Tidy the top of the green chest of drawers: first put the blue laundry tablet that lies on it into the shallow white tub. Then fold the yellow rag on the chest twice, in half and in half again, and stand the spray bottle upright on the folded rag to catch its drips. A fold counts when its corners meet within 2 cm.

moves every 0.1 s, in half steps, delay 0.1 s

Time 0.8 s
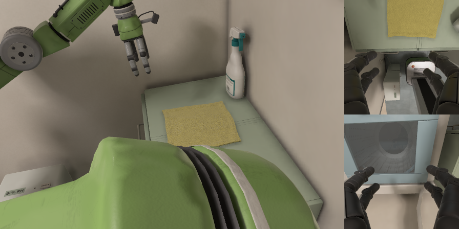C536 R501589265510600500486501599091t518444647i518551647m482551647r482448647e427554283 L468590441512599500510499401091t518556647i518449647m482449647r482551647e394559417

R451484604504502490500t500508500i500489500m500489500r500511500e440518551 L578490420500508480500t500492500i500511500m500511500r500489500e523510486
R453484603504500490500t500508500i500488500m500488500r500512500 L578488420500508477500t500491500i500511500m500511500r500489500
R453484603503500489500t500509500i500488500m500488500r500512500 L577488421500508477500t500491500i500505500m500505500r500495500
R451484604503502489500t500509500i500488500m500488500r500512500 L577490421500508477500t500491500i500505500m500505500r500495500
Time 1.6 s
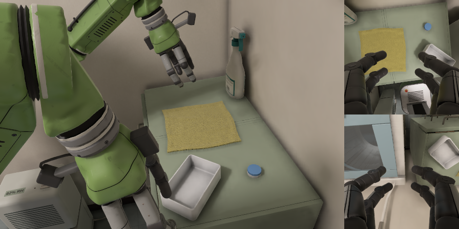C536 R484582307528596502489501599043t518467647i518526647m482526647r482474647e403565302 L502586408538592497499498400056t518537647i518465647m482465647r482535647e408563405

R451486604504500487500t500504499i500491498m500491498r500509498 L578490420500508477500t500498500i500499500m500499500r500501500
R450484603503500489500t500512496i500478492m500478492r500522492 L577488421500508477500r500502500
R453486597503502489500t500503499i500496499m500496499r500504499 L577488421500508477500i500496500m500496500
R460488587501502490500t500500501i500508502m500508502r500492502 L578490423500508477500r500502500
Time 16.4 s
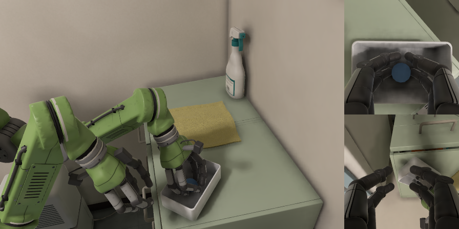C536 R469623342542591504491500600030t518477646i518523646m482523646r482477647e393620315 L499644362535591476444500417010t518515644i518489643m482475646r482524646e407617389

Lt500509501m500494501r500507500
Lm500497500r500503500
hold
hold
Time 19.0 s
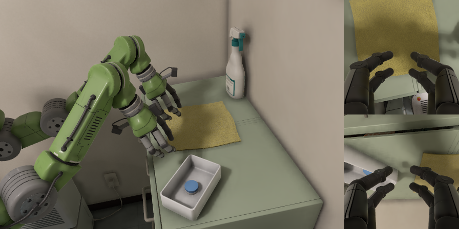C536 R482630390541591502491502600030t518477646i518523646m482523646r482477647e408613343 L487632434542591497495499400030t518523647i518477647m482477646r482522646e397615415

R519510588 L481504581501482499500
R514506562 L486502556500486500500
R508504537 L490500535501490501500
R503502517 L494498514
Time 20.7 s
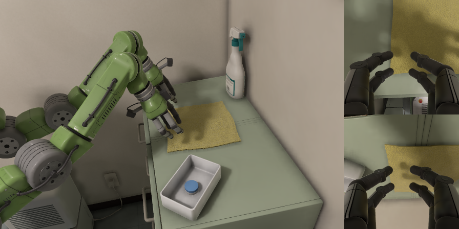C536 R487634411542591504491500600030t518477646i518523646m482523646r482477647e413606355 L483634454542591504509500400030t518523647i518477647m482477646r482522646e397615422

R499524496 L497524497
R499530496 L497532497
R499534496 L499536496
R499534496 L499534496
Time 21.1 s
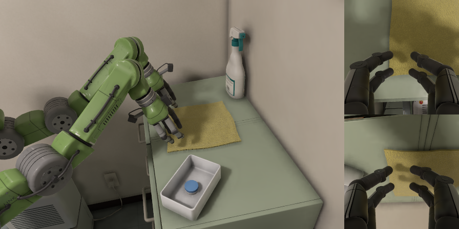C536 R487639410542591504491500600030t518477646i518523646m482523646r482477647e413609354 L483640453541591504509500400030t518523647i518477647m482477646r482522646e396618421

R500528497 L497528497500498497500
R500520497 L497522497
R497512497 L499512499
R497506497 L499504499
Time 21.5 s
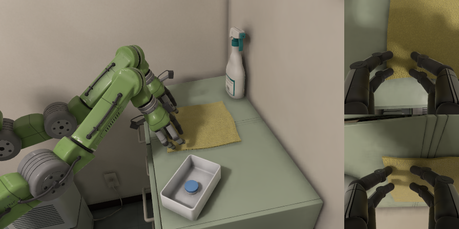C536 R488645410542591504491500600030t518477646i518523646m482523646r482477647e412613354 L483645453542590504510499401030t518523647i518477647m482477646r482522646e394622420

Re501498501 Lr500501500e506508503
R499498499501498501500
hold
Lr500501501
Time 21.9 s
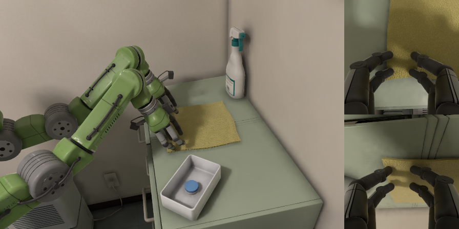C536 R487645410541591504490500599030t518477646i518523646m482523646r482477647e412613353 L483645453543590504510500401030t518523647i518477647m482477646r482523646e394623420

R499500496i500500501
R499502496 L497502497m500500501
R499504499 L497506497
R499504499t500500501
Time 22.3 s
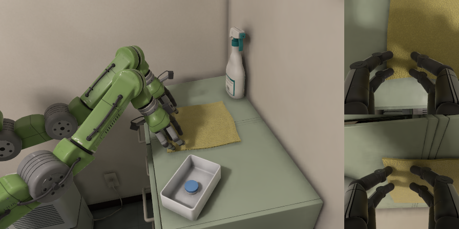C536 R487646410541591505490500599030t518477646i518523647m482523646r482477647e412613353 L483645453543590504510500401030t518523647i518477647m482477647r482522647e394623420

R499504499 L500508497
R500506497
Lm500499500
Lr500502500
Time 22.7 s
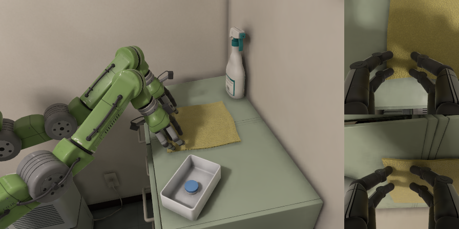C536 R487646410542591505490500599029t518477647i518523647m482523646r482477647e412613353 L483646453543590504510500401030t518523647i518477647m482477646r482522646e394623420

L499508499
L499508499
R499506499i500501500
Rt500504500i500497500m500498501r500503500 Lt500497500i500503500m500501501r500499501
Rt500506500i500494500m500496501r500505500 L499508496t500495500i500505500m500504501r500496501
R499506501t500506500m500495500r500505500 Lt500495500i500505500
Rt500506500i500494500m500494500r500505500 L500508494t500495500i500505500m500505500r500495500
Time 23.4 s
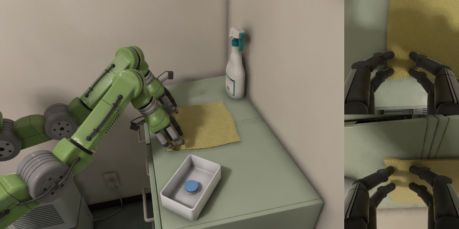C536 R487646410542591505490500599023t518482647i518521647m482521647r482481647e412613353 L483646453543590504510500401023t518519647i518480647m482478647r482521647e394623420

R499508501t500506500i500494500m500494500r500505500 L500508494t500495500i500505500m500505500r500494500
R499508501t500506500i500494500m500494500r500505500 L500508494t500495500i500505500m500505500r500494500
R499508501t500506500i500493500m500494500r500505500 L500508494t500495500i500505500m500505500r500494500
Rt500506500i500493500m500494500r500505500 Lt500495500i500505500m500505500r500493499
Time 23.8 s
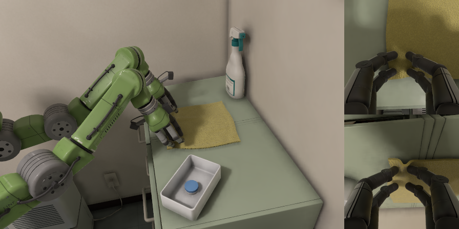C536 R487646411542591505490499599012t518489647i518517647m482514647r482486647e412613354 L483645452543590504510500401011t518513647i518486647m482484646r482518647e394623420

R500508500t500506500i500496499m500494500r500505500 L499508496t500495500i500506500m500505500r500493499
Rt500506500i500498499m500494500r500505500 Lt500495500i500506500m500504501r500498500
Rt500506500m500494500r500505500 Lt500495500i500506500m500504501
Rm500494499r500506499 Lt500495500i500506500m500505500
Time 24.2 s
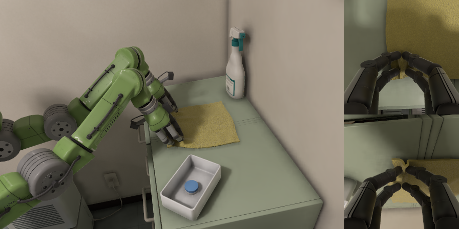C536 R487646412542591505490499599004t518496647i518515647m482507647r482492647e412613354 L483645452543590504510499401000t518507647i518492647m482489647r482515647e394623420

Rt501502499m500494499r500506499 Lt500494500i500507500m500506500
Rm500494499r500507499 Lt500494499i500507499m500505500r500499499
Rt501503499i500497499m500496498r500503499 Lm500505500
Rt500514493i500481492m500481489r500518490 L500510497i500507497m500501499r500498499
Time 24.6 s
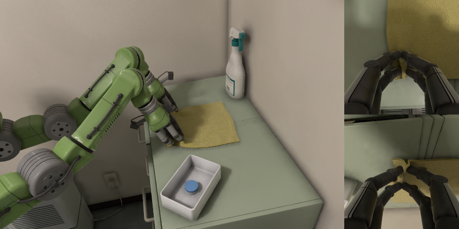C536 R487646412542591505490499599003t518497647i518516647m482506649r482493648e412613354 L483645452543590504510500401000t518505648i518493649m482494647r482516647e394623420

Rt500524486i500467482m500466477r500533478 Lt500488494i500518491m500511494r500487495
Rt500530479i500457472m500458467r500541468 Lt500479488i500531481m500524486r500472487
Ri500458473m500459468 L499508499t500470480i500543468m500535476r500461477
Lt500468478i500545465m500536473r500459474
Lr500460474
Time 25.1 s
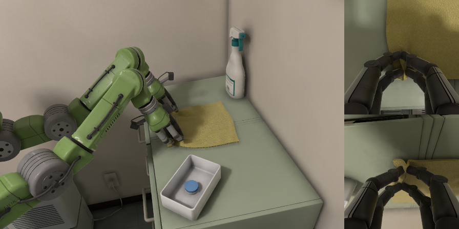C536 R487646412542591505490499599000t518499646i518515646m482504647r482495647e412613354 L483646451543590504510499401000t518503647i518494648m482497645r482514646e394623420

Li500545465
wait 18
R499498499 L499498499501500501500
R499488499499502499500 L499488499
R496466499500502497500 L496466499
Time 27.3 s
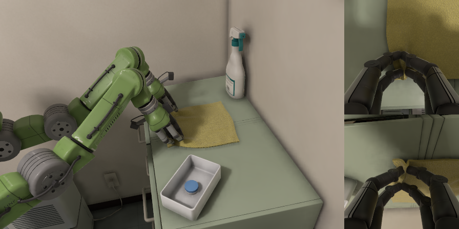C536 R487645412541591505490500599000t518499646i518515646m482504647r482495647e412613354 L483646452542591504510500401000t518503647i518494648m482497644r482513646e394623420

R493442499500500494500 L494440497501502496500
R489418497500500492500 L490416496501502493500
R486404494501500490500 L486404494503500492500
R483394494501500487500 L484394496503500489500
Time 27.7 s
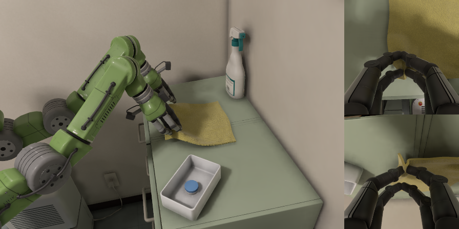C536 R486633412545589504490500600000t518499646i518515646m482504647r482495647e412609355 L482633452545589504510500400000t518503647i518494648m482497644r482513646e395618420

R482392496501500487500 L483392497501500487500
R483390497500500486500 L483390497500500486500
R484392496500500486500 L482390496500500486500e501456510
R486396497501500487500e493468504 L486394497501500487500e507458510
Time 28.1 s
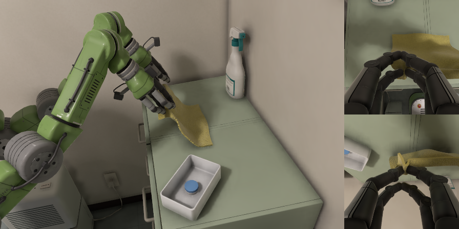C536 R483611411554584505490500599000t518499646i518515646m482504647r482495647e409601357 L479611451553585505510500400000t518503647i518494648m482497644r482513646e394609421

R493404496501502487500e500478511 L494404497501500487500e511458511
R513428499500502492500e504484516 L513428499501500490500e520464511
R533452502500500494500 L533452502501500493500
R555488505 L554490503
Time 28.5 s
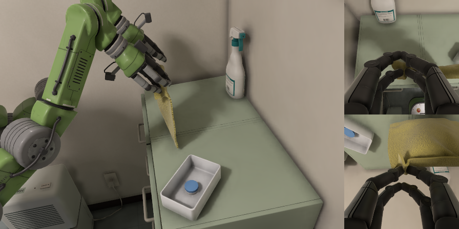C536 R484593411560580506490500600000t518499646i518515646m482504647r482495647e410594360 L480593451560580506510500400000t518503647i518494648m482497644r482513646e396600423

R569518505500500500500 L566518505500500500500
R572542505500500503500 L572540505500500503500
R569552505500500506500 L571552506501500504500
R566558505500500506500 L568558506500500506500
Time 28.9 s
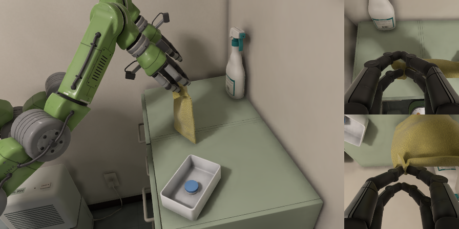C536 R498598413559581505491501600000t518499646i518515646m482504647r482495647e417589361 L494598453558581505510500400000t518503647i518494648m482497644r482513646e404598424

R566560505500500506500 L565560506500500506500
R564562505501498507500 L561562505500500506500
R555562505501498507500 L555564502501500504500
R535562502503500506500 L537562500501500504500
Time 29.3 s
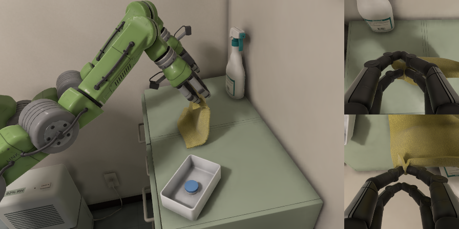C536 R512610414554584504491501600000t518499646i518515646m482504647r482495647e424583360 L508610454554584505510499400000t518503647i518494648m482497644r482513646e412598425

R513560499503500506500e511458492 L514560500501500507500e517526500
R492556497501500507500e506514497 L492556497501500507500e501534499
R476550496501498507500e499562499 L476550496500500506500e497520497
R465554493501498507500e499554499 L469550494500500506500e483536494
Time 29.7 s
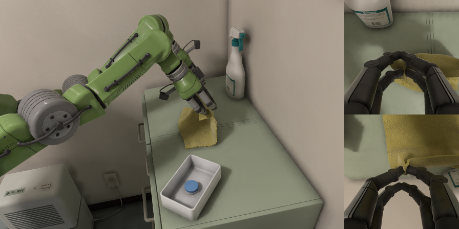C536 R514622415550586504491501600000t518499646i518515646m482504647r482495647e427576359 L510623454549587505509500400000t518503647i518494648m482497644r482513646e415602425

R459558490500500508500 L460554494499498507500
R456558490500500508500 L458560491500500508500
R456560490499500507500 L459558493499500510500
R465546493500500506500 L466546494500500508500
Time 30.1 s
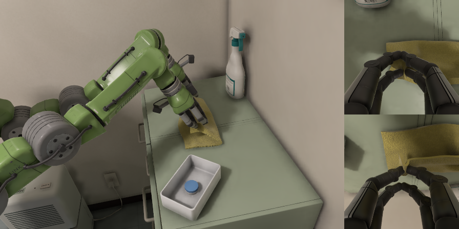C536 R506634414545589504490500600000t518499646i518515646m482504647r482495647e424589358 L502634453545589505510501400000t518503647i518494648m482497644r482513646e410610424

R475532494500500506500 L475530497
R483520494 L483520497500500503500
Re506536509
R494502497499500501500
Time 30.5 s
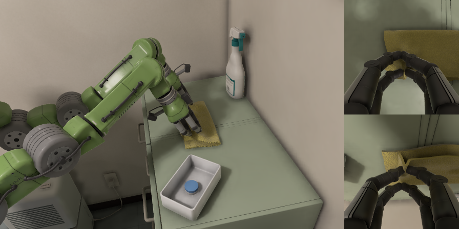C536 R502641413543590504490500600000t518499646i518515646m482504647r482495647e421597357 L498641453542591504510500400000t518503647i518494648m482497644r482513646e406615423

hold
hold
hold
R499502499 L497500500
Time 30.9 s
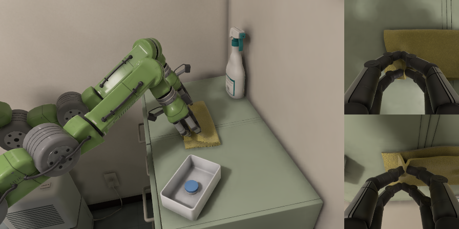C536 R502641413542591504490500600000t518499646i518515646m482504647r482495647e421597357 L498641453542591504510500400000t518503647i518494648m482497644r482513646e406615423

R499506499500498500500 L497506503
R499512501 L496512504500498500500
R499514501501498499500 L496514504
R497514500 L496512501500498500500
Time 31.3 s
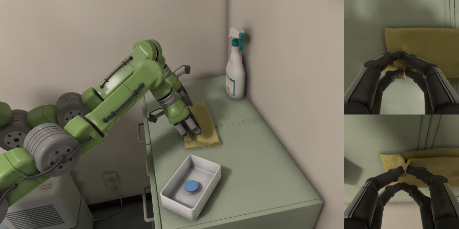C536 R502643414542591504489501599000t518499646i518515646m482504647r482495647e421597357 L497643454542591505511500401000t518503647i518494648m482497644r482513646e406616423

R497510497t501528480i500459474m500460469r500539470 L497508500t500470479m500535474r500461475
Rt501517488i500469483m500472480r500528481 Lt500481487i500532477m500524484r500471484
Rt501494497i500491495m500498494r500502495 Lt500503496i500505493m500499497r500492496
Rt500478500i500507500m500518499r500483499 Lt500520500i500484498m500481502r500509501
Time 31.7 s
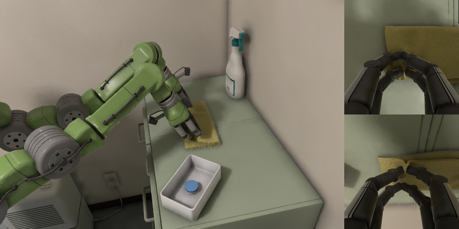C536 R502644414542591505489500599000t518498646i518515646m482504647r482494646e421599357 L497644455542591505511500401000t518504647i518494648m482497644r482513646e406617423

Rt500477501i500512501m500520501r500481501 Lt500519500i500481500m500478502r500512501
Rt500482501i500514502 Lm500479503r500514502
R497498497t500494500i500511501 Lm500490501r500511501
Rt500500501i500507501 Lr500508500
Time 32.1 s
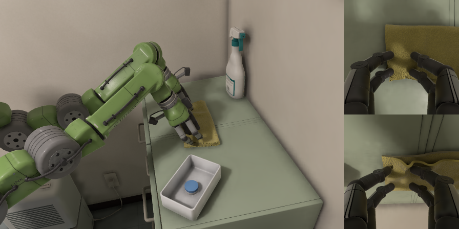C536 R502645414542591505489500599034t518474646i518524646m482523647r482477646e421599357 L497644455541591505511500401030t518523646i518477647m482475646r482524647e405617423

Rt500502501r500499500 Lm500498500r500505500
Rt500504499i500494499m500492498r500508498
Rt500509497i500483496m500483495r500516495 Lr500501501
Rt500509497i500482495m500484495r500516495 Lm500499501r500500501
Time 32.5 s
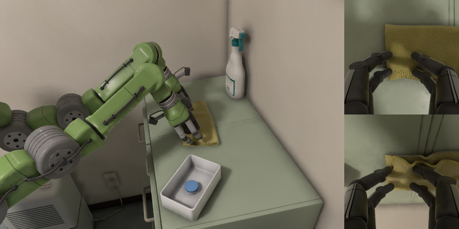C536 R502645414542591505489500599032t518477646i518525646m482520646r482480646e421599357 L497644455542591505511500401032t518524646i518476647m482474646r482529646e405617423

Rt500505499i500491498m500493498r500507498 Lm500500501r500499501
Ri500498501m500500502r500500502 Lr500499500
Rt500499501i500502502m500503502 Lr500498500
Ri500503502m500503502r500497502
Rt500499501r500498501 Lm500501500r500497500
Rt500499501m500502501r500498501
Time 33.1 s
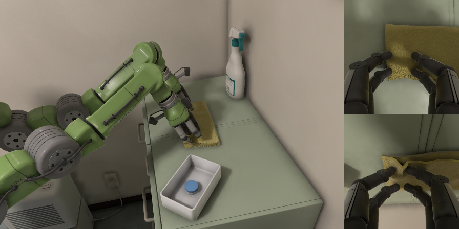C536 R502645414542591505489500599016t518483645i518515645m482512645r482488645e421599357 L497644455541591505511500401032t518524646i518476647m482474647r482527647e406617423

Ri500502501
R496498496m500501501 Lr500498499
Rm500501501r500499501
Lm500501499
hold
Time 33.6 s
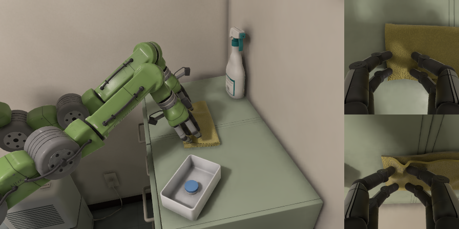C536 R502645414542591505489500599018t518482646i518516646m482514646r482486646e421599357 L497644455541591505511500401032t518524646i518476647m482476646r482524646e405617423

hold
Lm500501500
Lr500501500
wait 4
Lr500500501
Lm500500501
hold
hold
Rt500499500i500502500m500501500r500499500 Lm500499500r500501500
Rt500496501i500505501m500506501r500494501
Rt500493501i500509501m500511501r500490501
Rt500493500i500509500m500511500r500490500
Ri500508501
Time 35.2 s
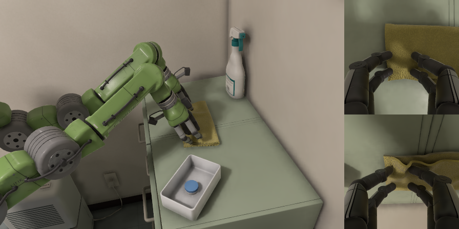C536 R502645414542591505489500599029t518477647i518522646m482521647r482479647e421599357 L497644455541591505511500401032t518524646i518476647m482475647r482525647e406617423

Rt500498500
Ri500504500r500498500
Ri500503500
hold
Lm500500499
Ri500501500 Lr500500499
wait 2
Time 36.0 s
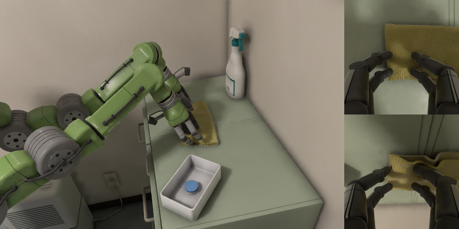C536 R502645414542591505489500599038t518474647i518528646m482526646r482474647e421599357 L497644455541591505511500401032t518524646i518476647m482475646r482525646e405617423

R499492499i500500501 L499492499
R499484496 L497486497
R497472491i500499500 L499474496m500500501r500500501
R497466483 L501468493500500503500
R500458466 L506464486500500508500
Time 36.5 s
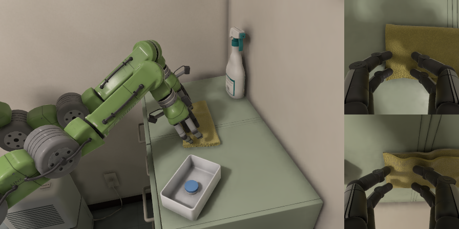C536 R502642414542591505489500599038t518474647i518528647m482526646r482474647e421598357 L497642455541591505511500401032t518524646i518476647m482475646r482525646e406615423

R502460445i500499500 L510470479498500516500t500504501i500497500m500497500r500503500
R502464422 L517478469497500523500t500509501i500491500m500491500r500509500
R503470407 L523486461496500530500t500511500i500490500m500490500r500510500
R503474398 L526492455496500533500t500507500i500492500
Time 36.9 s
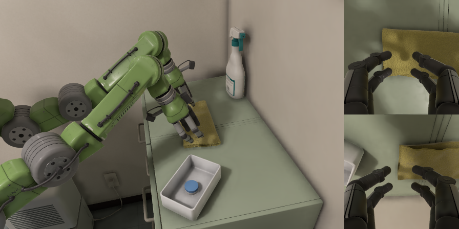C536 R502634404543590505489500599037t518474647i518527647m482526646r482474647e421601351 L499637451532595504511500401040t518528647i518472647m482472647r482528647e412606423

R505474394499500501500 L526492455496498533500
R503474393 L523492461497498528500e565422492
R503474393e503506469 L519492465497500523500e557432492
R505474394e506506475 L511494475498500516500e542448495
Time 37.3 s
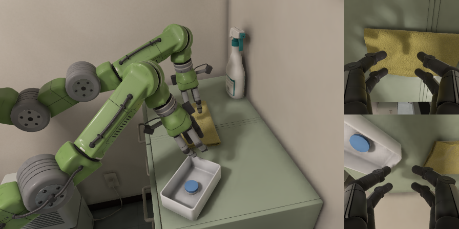C536 R503629383543590506488499599037t518474647i518526647m482526646r482474647e420606340 L504636442509600501512500401054t518535647i518465647m482465647r482535647e425588421

R505474394e509506475 L504494484499500510500e527462496
R503474393 L500496492
R503474395
R503476407
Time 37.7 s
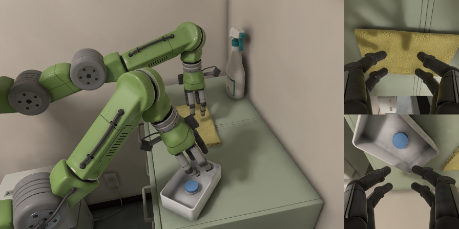C536 R504624362542590505489500599037t518474647i518526647m482526646r482474647e420610329 L506635439500600500512500401054t518535647i518465647m482465647r482535647e431579420

R502480419 L494498497
R502486442
R502492462
R499496482
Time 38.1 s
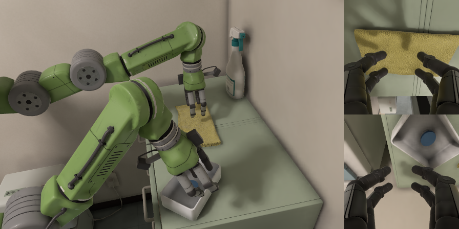C536 R505620346542590505488500599037t518474647i518526647m482526646r482474647e420609321 L506635439501600500512500401054t518535647i518465647m482465647r482535647e431580420

hold
hold
hold
R499498499
hold
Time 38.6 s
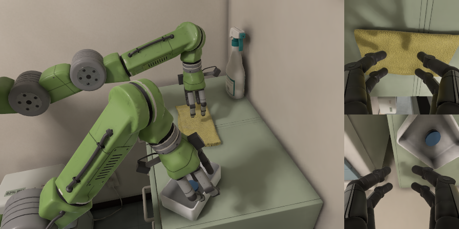C536 R505619344542591505489500599037t518474647i518526647m482526646r482474647e420609320 L506635439501600500512500401054t518535647i518465647m482465647r482535647e431580420

L494504497501500501500
Re503498500 L494512497e503514500
L493522499500502500500
L492532497500502500500
L490536499
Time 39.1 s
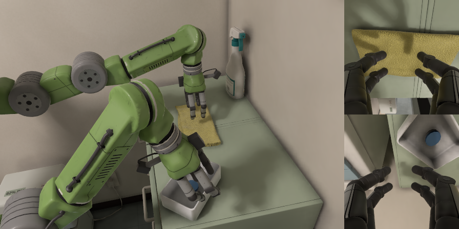C536 R505619344542591505489500599037t518474647i518526647m482526646r482474647e420609320 L506638439500600500511500401054t518535647i518465647m482465647r482535647e431583420

L492538497500502500500
L493528499
L493518499
hold
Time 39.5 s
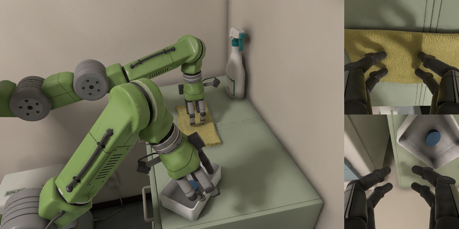C536 R505619344542591505489500599037t518474647i518526647m482526646r482474647e420608320 L505645439500600500510500401054t518535647i518465647m482465647r482535647e430588419

L494502497
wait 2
Lm500499500
L494504497r500501500
L494506497t500501500
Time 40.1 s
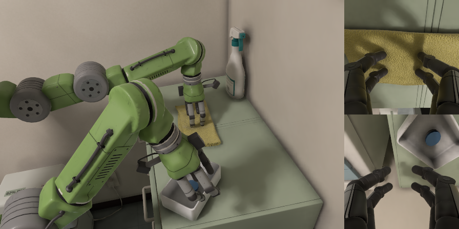C536 R505619344542591505489500599037t518474647i518526647m482526646r482474647e420609320 L505646439500600500510500401055t518535647i518465647m482465647r482535647e430590419

L494506497501500501500
L494508497
hold
Lm500499500r500501500
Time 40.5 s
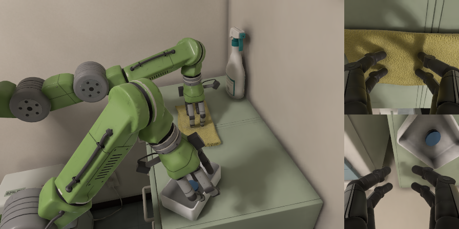C536 R505619344542591505489500599037t518474647i518526647m482526646r482474647e420609320 L505647438500600501510501401055t518535647i518465647m482465647r482535647e430589419

L494508500t500501500
L494510500
Lm500499500
L494508497r500501500
Lt500501500
hold
Lt500498500i500503500m500502500r500498500
Lt500496500i500505500m500505500r500496500
Lt500495500
Lt500495500i500505500m500505500r500496500
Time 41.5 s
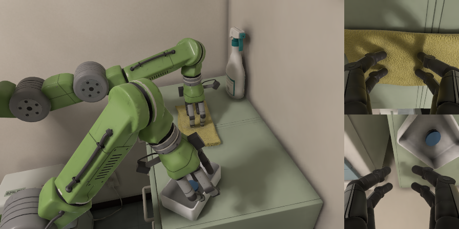C536 R505619344542591505489500599037t518474647i518526647m482526646r482474647e420609320 L505647438500600501510501401052t518534646i518466646m482466646r482534646e430589419

Lt500495500i500505500m500505500r500496500
Lt500495500i500505500r500496500
Lt500495500i500505500m500504500r500496500
Lt500496500i500505500m500504500r500496500
